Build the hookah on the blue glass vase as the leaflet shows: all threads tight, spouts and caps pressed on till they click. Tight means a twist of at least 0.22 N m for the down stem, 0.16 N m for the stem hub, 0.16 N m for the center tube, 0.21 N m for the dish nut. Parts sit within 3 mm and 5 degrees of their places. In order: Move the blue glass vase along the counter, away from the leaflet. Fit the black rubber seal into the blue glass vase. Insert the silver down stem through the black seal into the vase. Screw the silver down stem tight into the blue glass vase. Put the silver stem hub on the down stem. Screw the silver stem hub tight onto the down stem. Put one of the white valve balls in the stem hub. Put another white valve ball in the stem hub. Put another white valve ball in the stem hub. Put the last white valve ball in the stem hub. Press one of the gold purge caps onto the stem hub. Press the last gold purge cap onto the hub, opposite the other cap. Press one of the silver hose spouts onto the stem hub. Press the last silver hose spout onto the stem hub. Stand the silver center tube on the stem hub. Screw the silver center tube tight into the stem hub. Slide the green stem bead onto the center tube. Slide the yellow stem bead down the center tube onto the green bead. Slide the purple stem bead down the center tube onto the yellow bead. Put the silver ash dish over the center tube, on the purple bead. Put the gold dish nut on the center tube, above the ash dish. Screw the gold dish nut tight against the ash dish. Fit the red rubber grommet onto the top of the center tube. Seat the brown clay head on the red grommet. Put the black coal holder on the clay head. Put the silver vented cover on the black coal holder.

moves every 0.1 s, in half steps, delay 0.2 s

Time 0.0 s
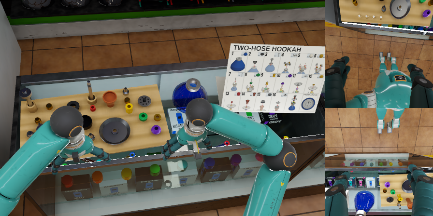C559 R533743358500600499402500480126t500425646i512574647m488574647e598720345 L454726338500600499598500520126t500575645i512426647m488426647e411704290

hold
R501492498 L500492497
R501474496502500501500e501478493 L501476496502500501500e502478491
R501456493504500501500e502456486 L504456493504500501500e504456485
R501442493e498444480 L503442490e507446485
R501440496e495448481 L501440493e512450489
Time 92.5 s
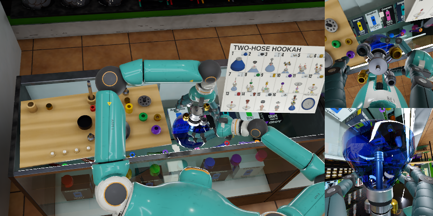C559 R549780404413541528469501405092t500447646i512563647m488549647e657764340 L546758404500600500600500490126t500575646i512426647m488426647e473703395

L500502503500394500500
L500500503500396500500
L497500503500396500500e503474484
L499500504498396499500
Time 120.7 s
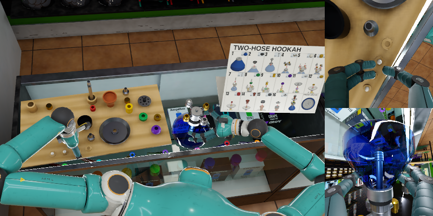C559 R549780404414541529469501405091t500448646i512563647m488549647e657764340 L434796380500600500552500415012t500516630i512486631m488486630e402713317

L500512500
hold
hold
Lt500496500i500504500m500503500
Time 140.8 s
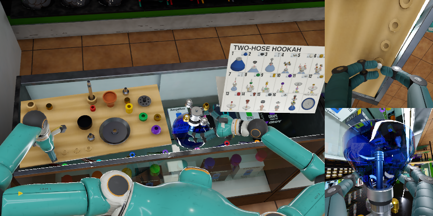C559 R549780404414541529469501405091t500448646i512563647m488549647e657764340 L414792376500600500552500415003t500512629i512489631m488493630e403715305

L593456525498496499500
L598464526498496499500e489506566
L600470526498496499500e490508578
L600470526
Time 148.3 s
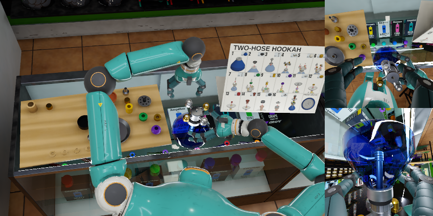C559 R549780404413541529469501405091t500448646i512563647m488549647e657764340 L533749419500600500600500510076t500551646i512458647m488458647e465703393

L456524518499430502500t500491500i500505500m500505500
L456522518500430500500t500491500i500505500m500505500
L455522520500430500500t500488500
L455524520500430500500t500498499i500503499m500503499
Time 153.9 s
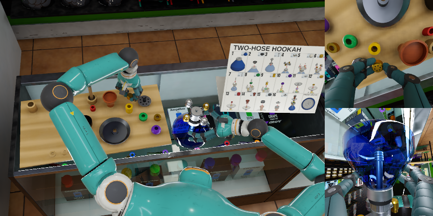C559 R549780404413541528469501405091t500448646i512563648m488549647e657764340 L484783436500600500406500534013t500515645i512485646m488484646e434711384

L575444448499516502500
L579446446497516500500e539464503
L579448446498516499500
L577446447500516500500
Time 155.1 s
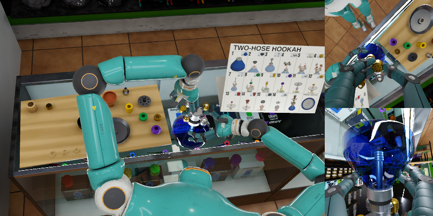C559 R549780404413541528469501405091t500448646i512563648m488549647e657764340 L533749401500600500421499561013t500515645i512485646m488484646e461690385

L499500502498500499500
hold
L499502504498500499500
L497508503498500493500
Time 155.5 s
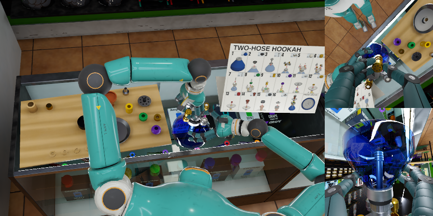C559 R549780404413541528469501405091t500448646i512563648m488549647e657764340 L536750399500600500422500562013t500515645i512485646m488484646e464690385

L494514501497500487500
L494514501499500489500
L496512502
L500510503
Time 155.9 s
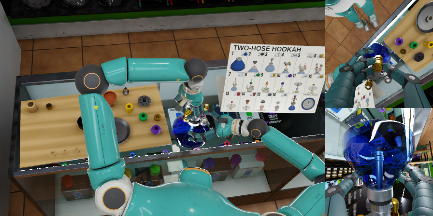C559 R549780404413541528469501405091t500448646i512563648m488549647e657764340 L536751399505600499422504562013t500515645i512485646m488484646e460691385

L500512503
L499514502
L499514502
L500512503
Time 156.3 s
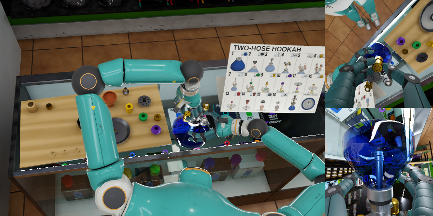C559 R549780404413541528469501405091t500448646i512563648m488549647e657764340 L536753399507600499422506562013t500515645i512485646m488484646e459692385

L500514503
hold
hold
hold
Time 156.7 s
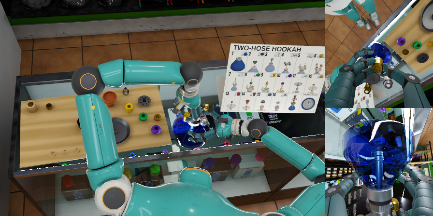C559 R549780404414541529469501405091t500448646i512562648m488549647e657764340 L536755399507600499422506562013t500515644i512485646m488484646e459693386

L500514503
L500516503
hold
hold
L499516502
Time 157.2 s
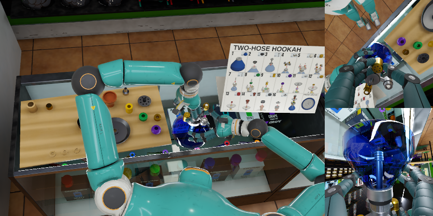C559 R549780404413541529469501405091t500448646i512562648m488549647e657764340 L536755399507600499422506562012t500515644i512485646m488485646e459693386

L499518502
hold
hold
hold
L499504502
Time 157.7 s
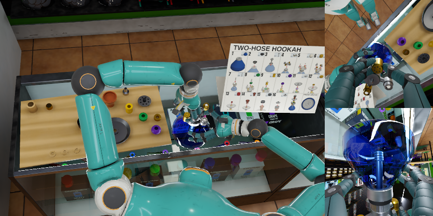C559 R549780404413541528469501405091t500448646i512562648m488549647e657764340 L536756399508600499422506562012t500515644i512486646m488485646e458693386

L499494502
L499494502t500486494m500513495
hold
hold
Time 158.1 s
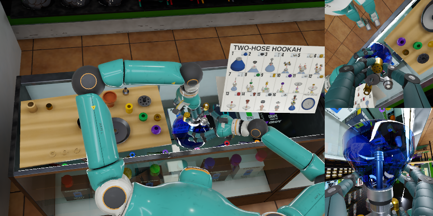C559 R549780404413541528469501405091t500448646i512563648m488549647e657764340 L536755399507600499422506562013t500515645i512485646m488485646e459693386

L500498503t500493498i500506498m500507498
Lt500499500i500501500m500501500
L500480503t500501500i500498500m500498500
L495460503t500499500i500500499m500500499
L475448508t500500499i500500499m500500499
L450456513t500505500i500496500m500496500
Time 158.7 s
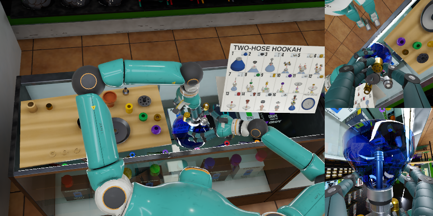C559 R549780404413541528469501405091t500448646i512563648m488549647e657764340 L536754399507600499422506562017t500517646i512483647m488483647e459692385

L424478520499500502500t500512500i500488501m500489501
L403500523t500512501
L396516525t500508500m500492500e421524473
L396524525m500496500e426526470
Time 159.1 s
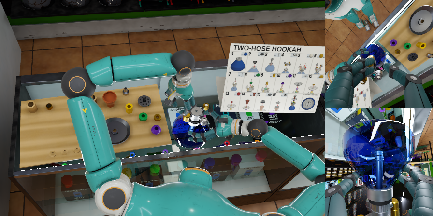C559 R549780404413541528469501405091t500448646i512562648m488549647e657764340 L526744401507600499422506562024t500521645i512480646m488480646e450692381

L397530524499500504500e429528467
Ri500485502 L397528524t500501500
L399530525
L397530527500500503500
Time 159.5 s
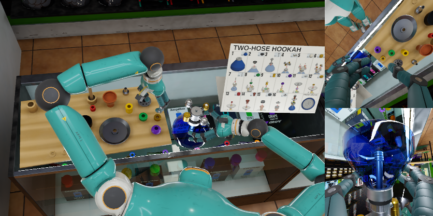C559 R549780404413541528469501405091t500448646i512563648m488549647e657764340 L503749406506600499422505562039t500529645i512472647m488472647e433697375

L399528525
L399528525500500503500
L399528525
L399528525500500503500
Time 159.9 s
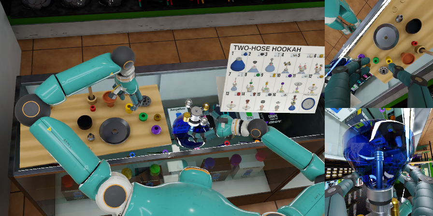C559 R549780404413541528469501405091t500448646i512562648m488549647e657764340 L481755411505600499422504562040t500529645i512472647m488472647e420705366

L397528524
L397528524500500503500
L397530524
L399530525500500503500
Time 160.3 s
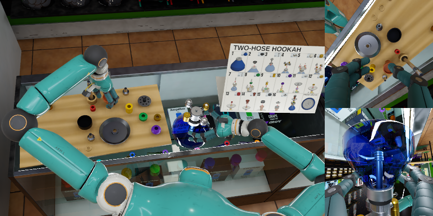C559 R549780404413541528469501405091t500448646i512562648m488549647e657764340 L459761416504600499422504562040t500529645i512472647m488472647e412711358

L399528525500500503500
L399528525502500504500
L400528524
L400530524500500503500
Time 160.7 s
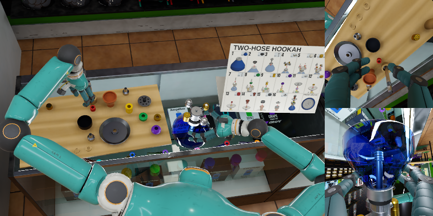C559 R549780404413541528469501405091t500448646i512562648m488549647e657764340 L436767421503600499422503562040t500529645i512472647m488472647e408715353

L400536524500500503500
L406542523
L418552520e507506516
L435558516e506504518
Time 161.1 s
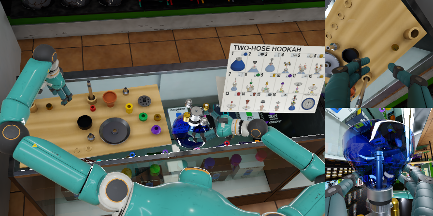C559 R549780404413541528469501405091t500448646i512562648m488549647e657764340 L414773426501600499422501562040t500529645i512472647m488472647e407717352

L460556511
L481550505
L495532503500500503500
hold
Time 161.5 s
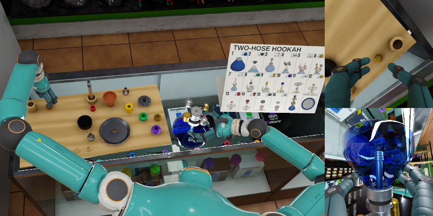C559 R549780404413541528469501405090t500448646i512562648m488549647e657764340 L400785429501600499422501562040t500529645i512472647m488472647e408718356

hold
hold
L503518503
L507536504
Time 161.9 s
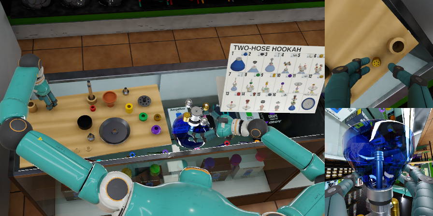C559 R549780404413541528469501405090t500448646i512562648m488549647e657764340 L399789429500600499422500563040t500529645i512472647m488472647e408719356

L506536502
L502526501
hold
hold
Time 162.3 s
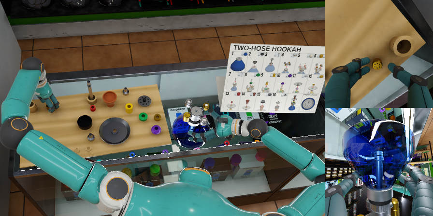C559 R549780404413541528469501405091t500448646i512562648m488549647e657764340 L400794429500600500422500562040t500529645i512472647m488472647e408720357

hold
Lt500495500i500505500m500505500
hold
Li500505500m500505500
L500500503t500495500i500505500m500505500
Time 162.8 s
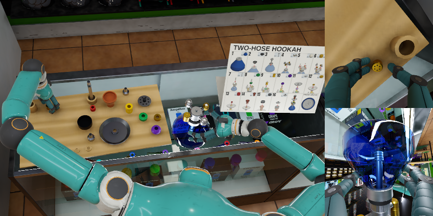C559 R549780404413541528469501405090t500448646i512562648m488549647e657764340 L400796429500600500422500562036t500527645i512474647m488474647e408720358

Lt500495500i500505500m500505500
Li500505500m500505500
Lt500495500i500505500m500505500
Lt500495500i500505500m500505500
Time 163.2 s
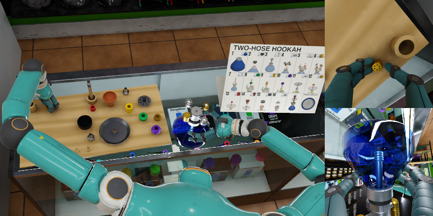C559 R549780404413541528469501405090t500448646i512562648m488549647e657764340 L400795429500600500422500562024t500521645i512480647m488480647e408720358

Li500505500m500505500
L499500502t500499500i500501500m500501500
L499488502t500493497i500506498m500505498
L499476502t500487494i500510496m500510496
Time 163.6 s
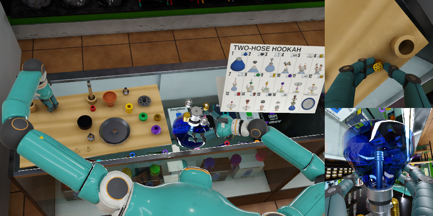C559 R549780404413541528469501405090t500448646i512562648m488549647e657764340 L400795429500600500422500562017t500518646i512484647m488483647e408720358

L500480500t500483492i500513494m500513494
Lm500512495
Lt500485494i500513495m500512496
hold
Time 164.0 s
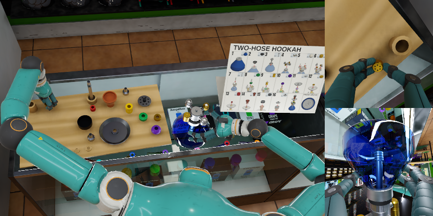C559 R549780404413541528469501405090t500448646i512562648m488549647e657764340 L400792429500600500422500562014t500516644i512485646m488485646e408719357

hold
hold
L504474501
L516446500
